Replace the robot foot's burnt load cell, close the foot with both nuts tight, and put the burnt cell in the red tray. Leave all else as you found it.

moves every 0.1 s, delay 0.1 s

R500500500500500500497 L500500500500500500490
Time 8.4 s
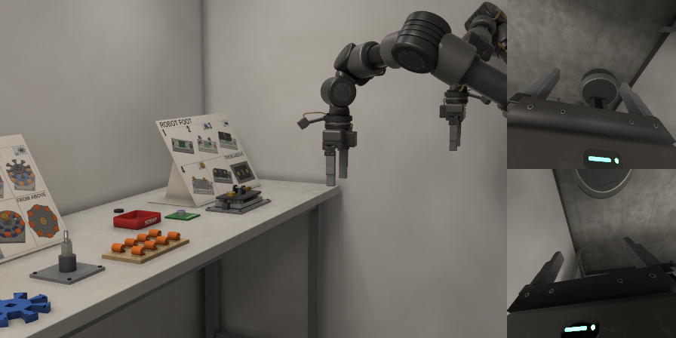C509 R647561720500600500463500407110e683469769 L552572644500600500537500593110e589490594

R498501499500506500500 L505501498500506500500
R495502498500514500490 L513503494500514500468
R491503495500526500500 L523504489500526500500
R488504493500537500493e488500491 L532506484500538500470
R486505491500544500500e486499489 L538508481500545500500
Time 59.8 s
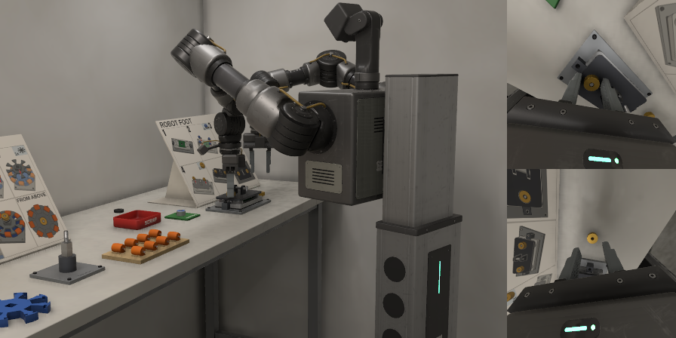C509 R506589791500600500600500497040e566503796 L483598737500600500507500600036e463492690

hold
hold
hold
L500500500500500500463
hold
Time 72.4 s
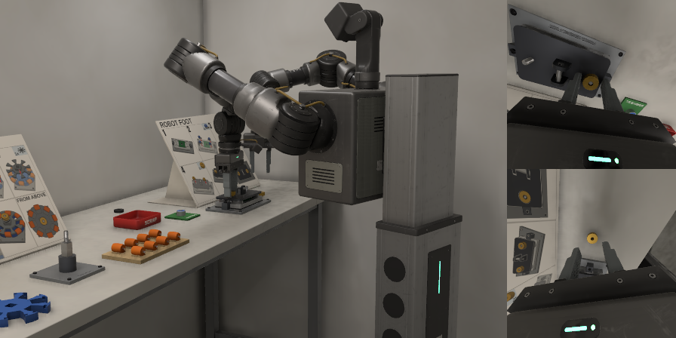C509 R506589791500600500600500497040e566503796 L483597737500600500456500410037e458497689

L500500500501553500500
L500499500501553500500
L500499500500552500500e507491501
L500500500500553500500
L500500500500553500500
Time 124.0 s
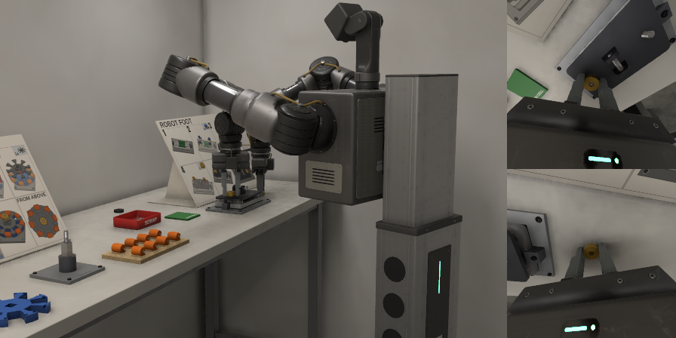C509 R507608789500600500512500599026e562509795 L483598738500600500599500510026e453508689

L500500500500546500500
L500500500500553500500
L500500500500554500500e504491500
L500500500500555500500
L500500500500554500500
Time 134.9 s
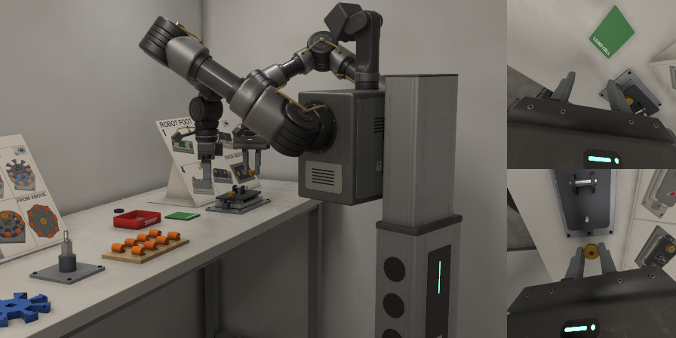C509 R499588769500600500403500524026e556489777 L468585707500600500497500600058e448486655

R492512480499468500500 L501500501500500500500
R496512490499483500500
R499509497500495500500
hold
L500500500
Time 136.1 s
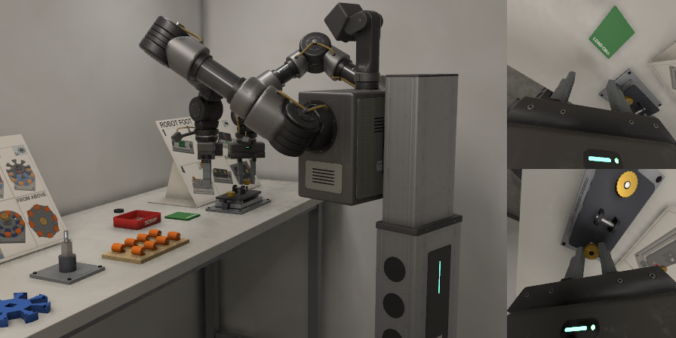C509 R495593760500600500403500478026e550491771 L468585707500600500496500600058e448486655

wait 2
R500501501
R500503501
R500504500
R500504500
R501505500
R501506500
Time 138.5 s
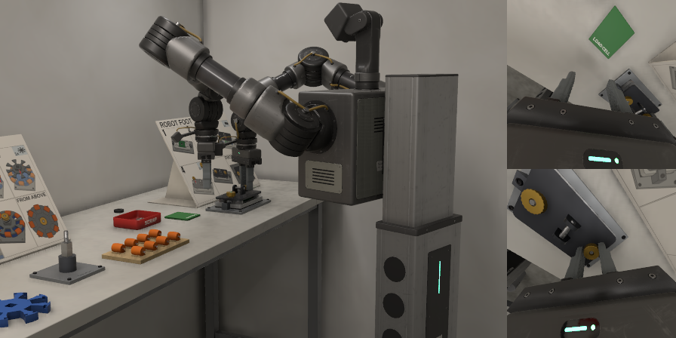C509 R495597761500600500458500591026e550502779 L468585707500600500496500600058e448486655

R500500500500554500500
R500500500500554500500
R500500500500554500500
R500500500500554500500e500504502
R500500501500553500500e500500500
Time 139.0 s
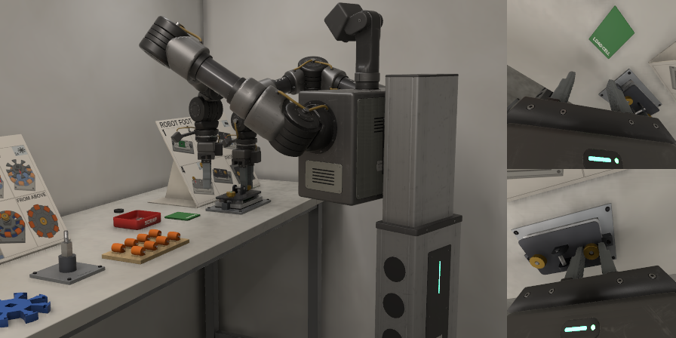C509 R495598761500600500554500584026e549508783 L468585707500600500496500600058e448486655

R500500500500553500500e500499500
R500500501500554500500e501500501
R500500500500554500500e500498499
R500500500500553500500e500500500
R500500500500554500500e501502502
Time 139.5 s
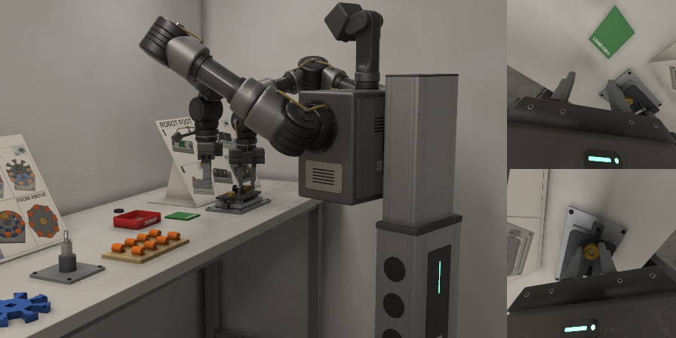C509 R495598761500600500600500500026e549508782 L468585707500600500496500600058e448486655

R500500500500554500500e501501501
R500500500500554500500e500500500
R500500500500554500500e500499500
R500500500500554500500e501500501
R500500500500554500500e501499500
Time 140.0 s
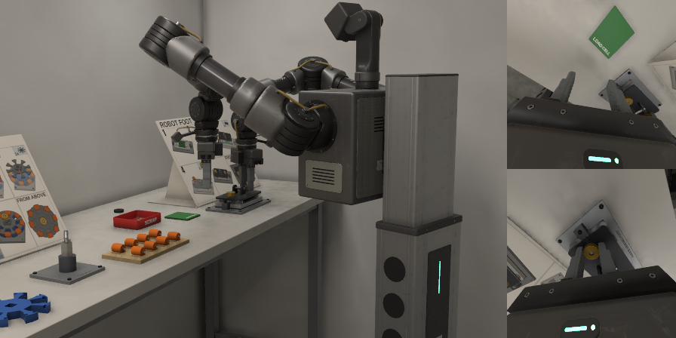C509 R495598761500600500545500411026e549509783 L468585707500600500496500600058e448486655

R500500500500554500500
R500501500500553500511e501500501
R500500500500537500500
R500500500500516500500
hold
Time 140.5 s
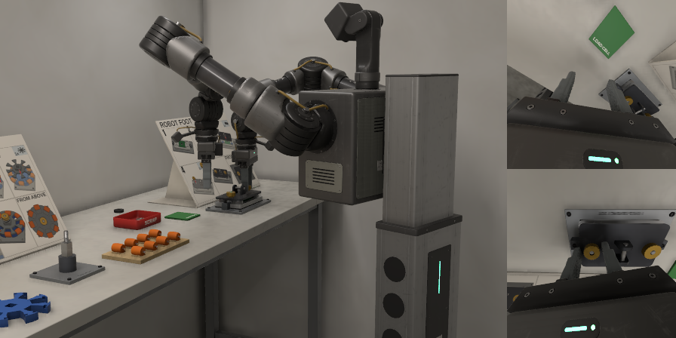C509 R495598761500600500474500403037e549509783 L468585707500600500496500600058e448486655

hold
R501500500500484500500e501494498
R500500500500462500500
R500500500500449500500
R500500499500447500500e501486493
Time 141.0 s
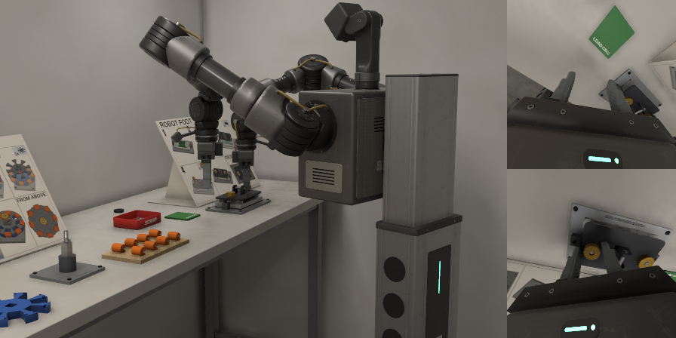C509 R495598761500600500508500400037e549507782 L468585707500600500496500600058e448486655

R500499499500446500500
R501499500500446500500
R501500501500446500500
R500500500500446500500e500487491
R500500500500446500500
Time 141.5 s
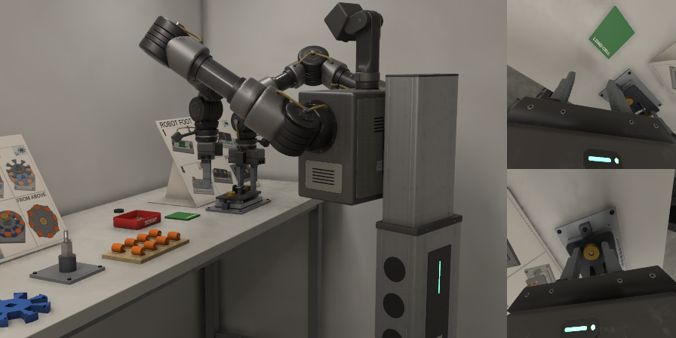C509 R495598761500600500589500454037e549501778 L468585707500600500496500600058e448486655

R500499500500446501500
R500499500500446501500
R500499500500446500500e500494494
R500500500500446500500e499499498
R500500500500446500500
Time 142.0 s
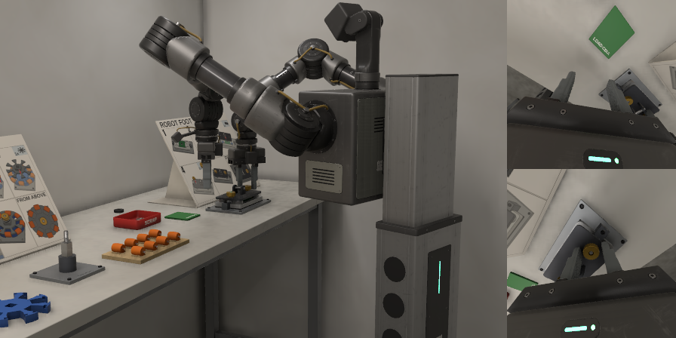C509 R495598761500600500586500550037e549496774 L468585707500600500496500600058e448486655

R500500500500446500500e500500501
R501500500500446500500e500502502
R500500500500446500500e501501501
R500499500500446500500e501500500
R500499500500447500500e501499500
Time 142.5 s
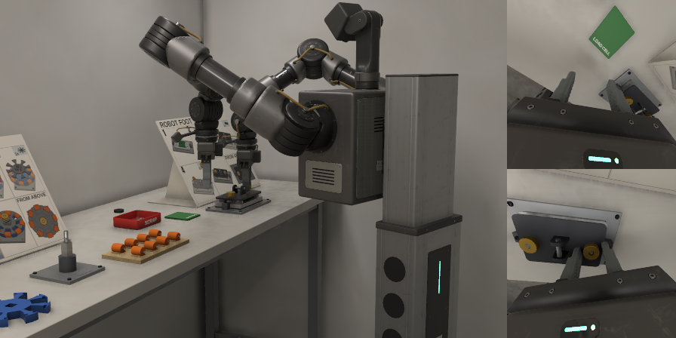C509 R495598761500600500503500600037e549495774 L468585707500600500496500600058e448486655

R500499500500446501500e501500502
R500500500500446500500e500500500
R500500500500446500500e500500500
R500500500500446500500e500500500
R500500500500446500500e500499500
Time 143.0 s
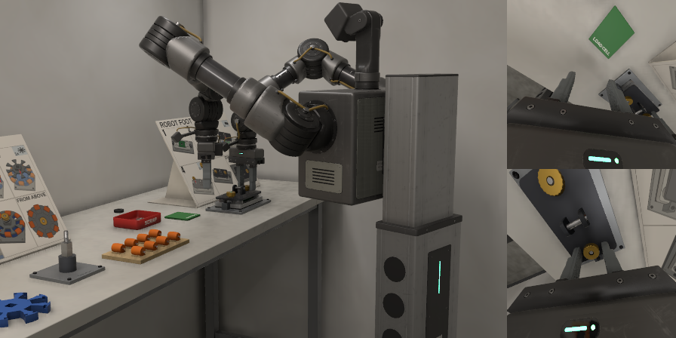C509 R495598761500600500418500557037e549495774 L468585707500600500496500600058e448486655

R500500500500446500500e500501501
R500500500500447500500
R501500500500462500500
R501499500500484500500
R500500500500497500500
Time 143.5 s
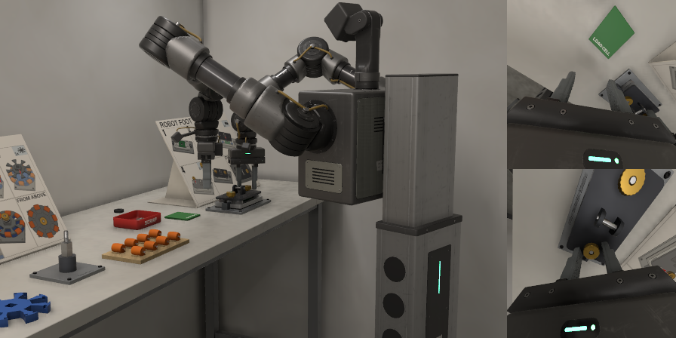C509 R495598761500600500403500476037e549494773 L468585707500600500496500600058e448486655

R500500500500500500500
R500500500500500500463
hold
hold
hold
R500500500500501500500
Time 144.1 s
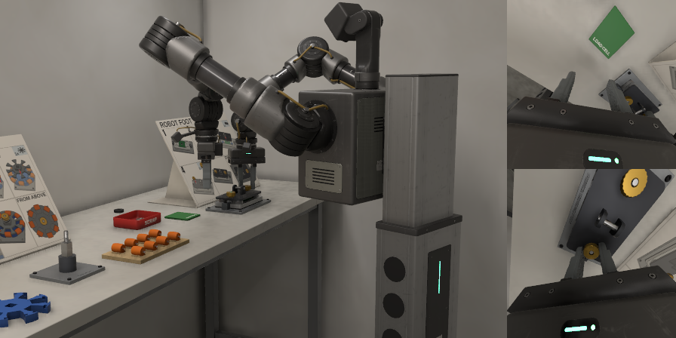C509 R495598761500600500403500475027e549494772 L468585707500600500496500600058e448486655

R500500500500516500500
R500500500500538500500
R500500500500550500500
R500500500500554500500
R500500500500554500500
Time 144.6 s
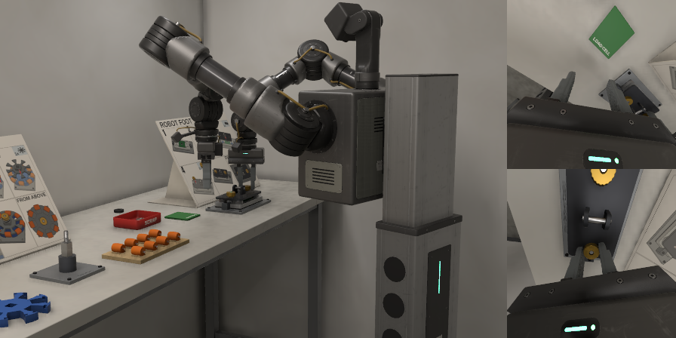C509 R495598761500600500402500521026e549497775 L468585707500600500496500600058e448486655

R500500500500554500500
R500500500500554500500
R500500500500554500500
R500500500500554500500
R500500500500553500500
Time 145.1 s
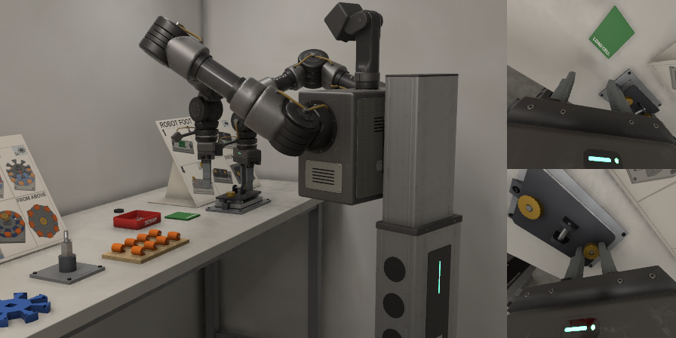C509 R495598761500600500466500594026e550504780 L468585707500600500496500600058e448486655

R500500500500553500500
R500500500500554500500e500507503
R500500500500554500500e500500500
R500500500500554500500e500499500
R500500500500553500500e500499500
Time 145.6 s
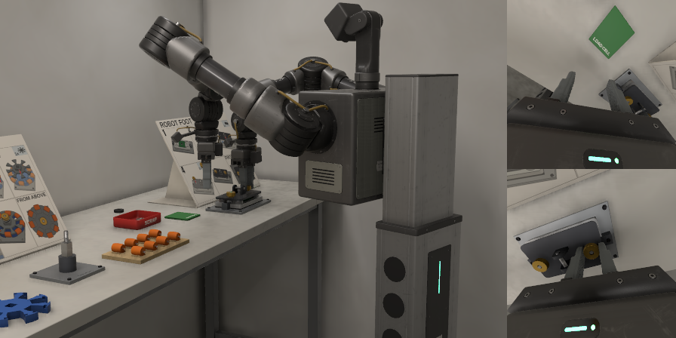C509 R495598761500600500562500579026e549509783 L468585707500600500496500600058e448486655

R500500500500555500500e501499500
R500500500500553500500e501499500
R500500500500553500500e501501501
R500500500500555500500e500500500
R500500500500554500500e501500501
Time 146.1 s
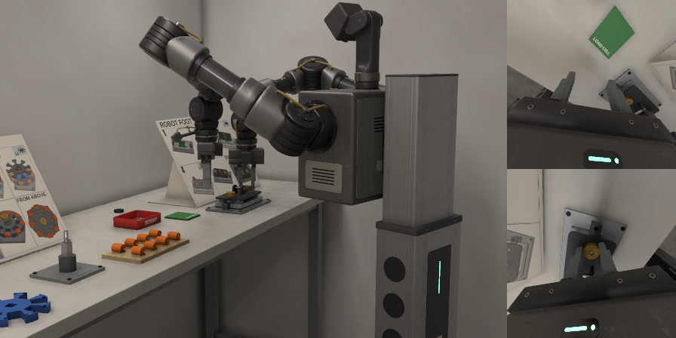C509 R495598761500600500600500491026e549508783 L468585707500600500496500600058e448486655

R500500500500554500500e501498500
R500500500500554500500e501500501
R500500500500554500500e501500501
R500500500500554500500e501501501
R500500500500554500500e501499500
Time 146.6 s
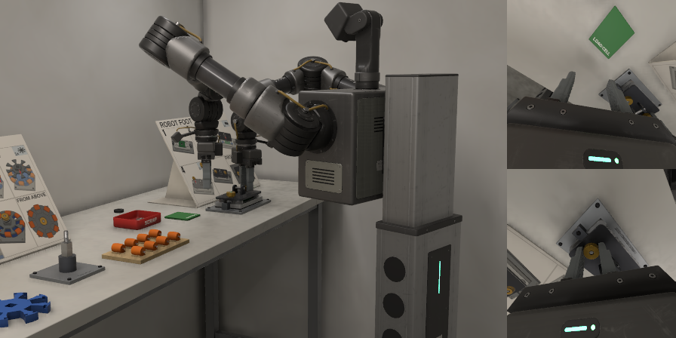C509 R495598761500600500546500411026e549508782 L468585707500600500496500600058e448486655

R500500500500554500510
R500500500500539500500
R500500500500516500500
hold
hold
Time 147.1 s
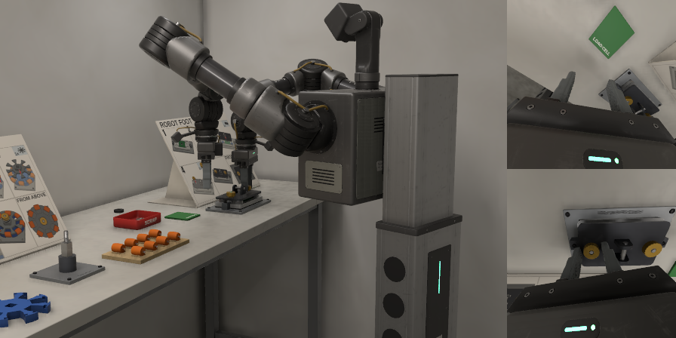C509 R495598761500600500473500404036e549510783 L468585707500600500496500600058e448486655

R501500500500484500500e501493498
R500500500500462500500
R500499500500449500500
R500500500500446500500
R500500500500446500500e501486493
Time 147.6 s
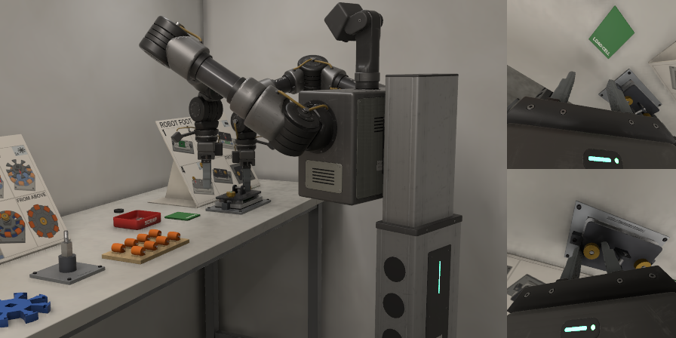C509 R495598761500600500519500402036e549507782 L468585707500600500496500600058e448486655

R500499500500446500500
R501499500500446500500
R501500500500447501500
R500500500500446500500e500487491
R500500500500446500500
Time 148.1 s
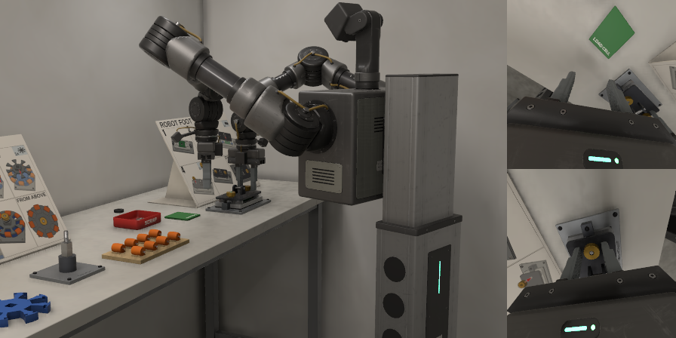C509 R495598761500600500593500463036e550501778 L468585707500600500496500600058e448486655

R500499500500447500500
R500499500500446500500
R500499500500446501500e500494495
R501500500500447500500e500499499
R500500500500446500500
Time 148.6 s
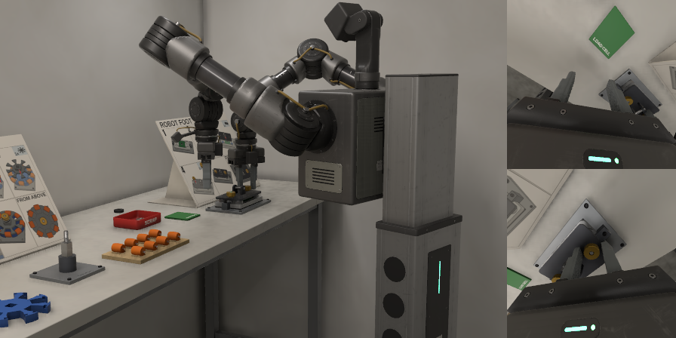C509 R495598761500600500581500559036e549495774 L468585707500600500496500600058e448486655

R500500500500446500500e500500500
R500500500500446500500e501501502
R500500500500446500500e501501502
R500500500500446500500e501500501
R501500500500446500500
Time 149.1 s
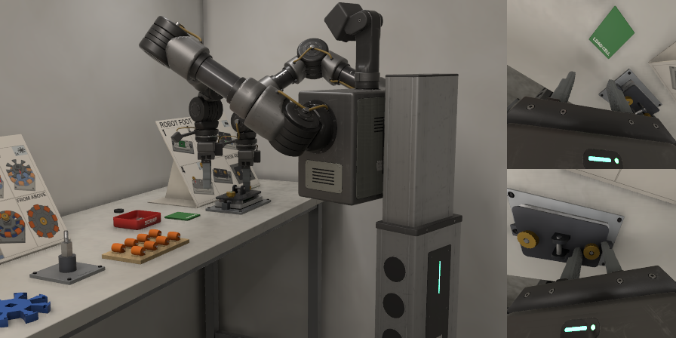C509 R495598761500600500493500600036e549495773 L468585707500600500496500600058e448486655

R500500500500446500500e501500501
R500499500500446500500e501501502
R500500500500446500500e501501502
R500500500500446500500e500501501
R500500500500446500500
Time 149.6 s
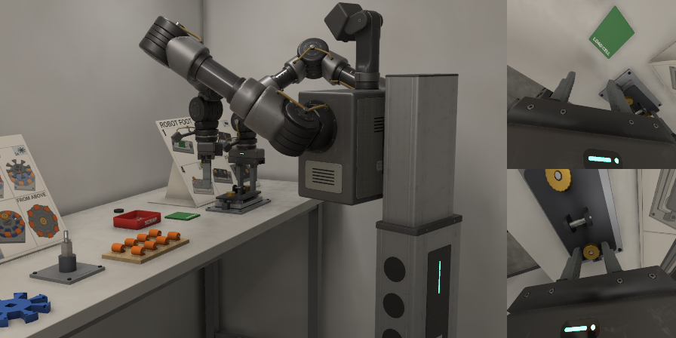C509 R495598761500600500412500547036e549495773 L468585707500600500496500600058e448486655

R500500500500447500500
R501500500500462500500
R501500500500484500500
R500499500
hold
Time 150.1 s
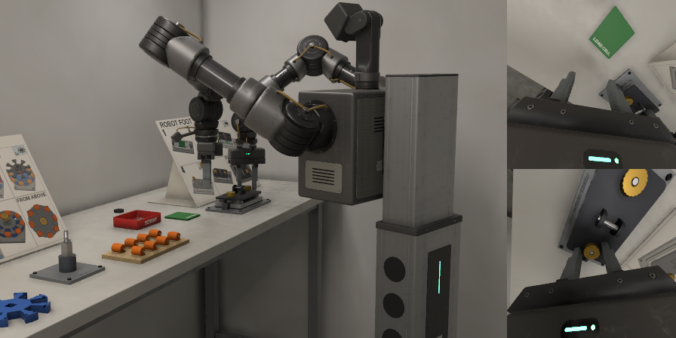C509 R495598761500600500403500475036e549493771 L468585707500600500496500600058e448486655

R500500500500500500463
hold
hold
hold
R500500500500501500500
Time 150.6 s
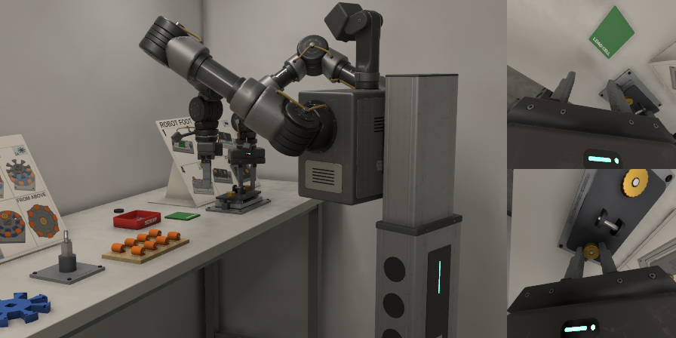C509 R495598761500600500403500475027e549493771 L468585707500600500496500600058e448486655

R500500500500517500500
R500500500500538500500
R500500500500550500500
R500500500500553500500
R500500500500554500500
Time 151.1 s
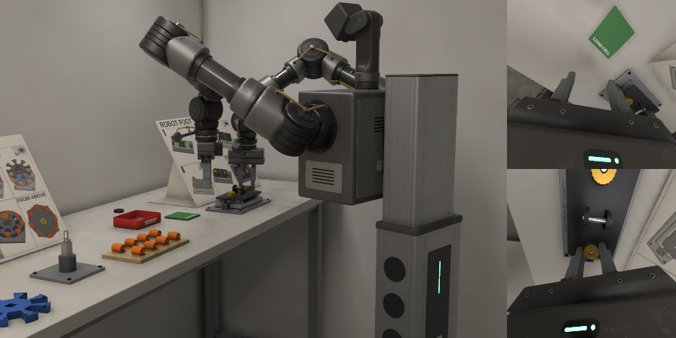C509 R495598761500600500402500521026e549496774 L468585707500600500496500600058e448486655

R500500500500554500500
R500500500499554500500
R500500500499554500500
R500500500500554500500
R500500500500553500500
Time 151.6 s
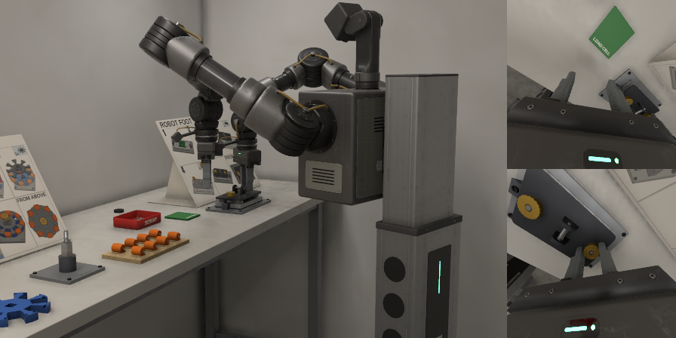C509 R495598761500600500466500594026e549503779 L468585707500600500496500600058e448486655

R500500500500555500500
R500500500500554500500
R500500500500553500500e500504502
R500500500500554500500e500500500
R500500500500554500500e501498500
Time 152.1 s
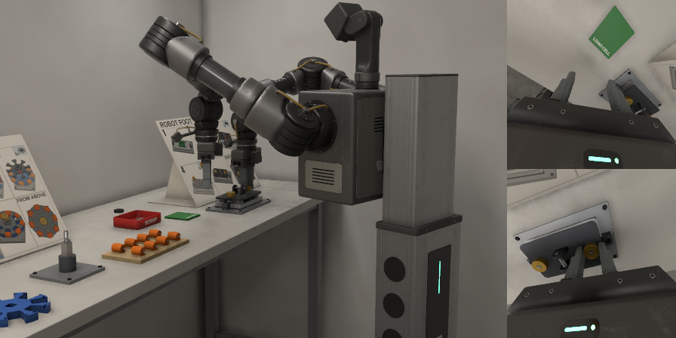C509 R495598761500600500561500579026e549509783 L468585707500600500496500600058e448486655

R500500501500554500500e500500500
R500500501500554500500e500502501
R500500501500554500500e500502501
R500500501500554500500e500500500
R500500501500555500500e500498499
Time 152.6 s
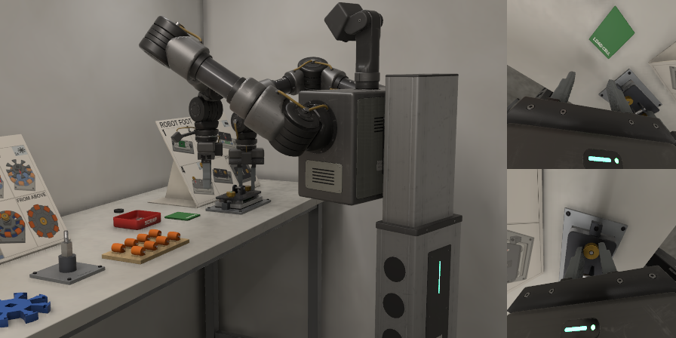C509 R495598761500600500600500492026e549509783 L468585707500600500496500600058e448486655

R500500501500554500500e500500500
R500500501500554500500e500499500
R500500501500554500500e500500500
R500500500500554500500e501499500
R500500500500555500500
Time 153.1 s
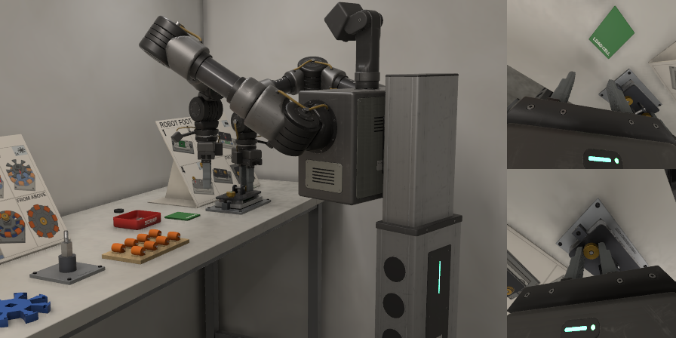C509 R495598761500600500546500411026e549509783 L468585707500600500496500600058e448486655

R500500500500553500510e500500500
R500500500500538500500
R500500500500516500500
hold
hold
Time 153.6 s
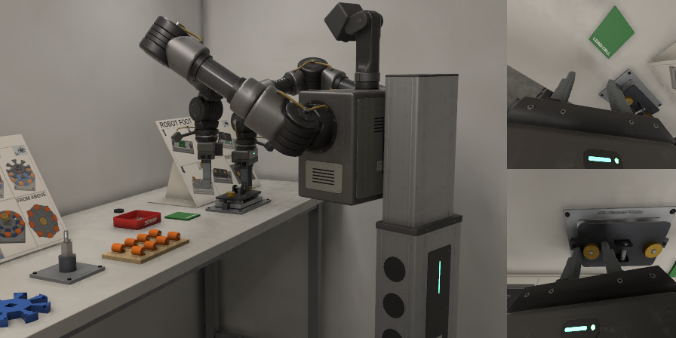C509 R495598761500600500473500404036e549509783 L468585707500600500496500600058e448486655

R501500500500484500500
R501499500500463500500e501488495
R500499500500451500500
R500500499500447500500
R500500499500447500500
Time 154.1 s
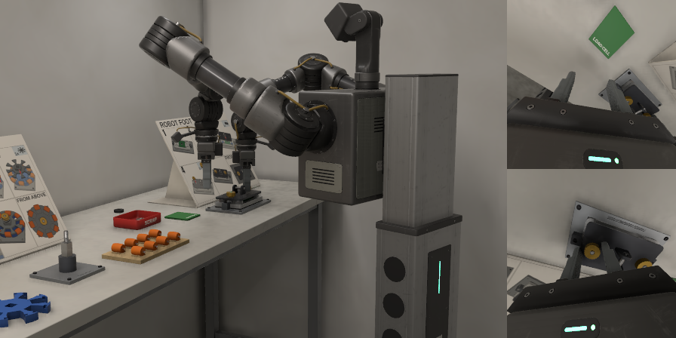C509 R495598761500600500517500401036e549506781 L468585707500600500496500600058e448486655

R500500500500447500500e500487492
R500500500500448500500
R501499500500448500500
R501499500500448500500e500487491
R500500500500447500500
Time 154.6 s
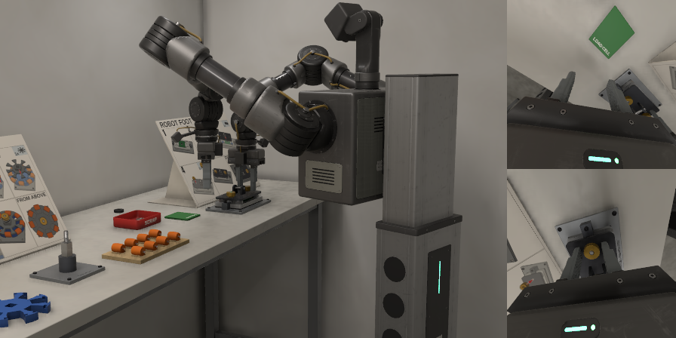C509 R495598761500600500591500460036e549500777 L468585707500600500496500600058e448486655

R500500500500448500500
R500500500500448501500e500495496
R500500500500448501500e501498499
R500500500500447500500e500500500
R501499500500447500500e500501501
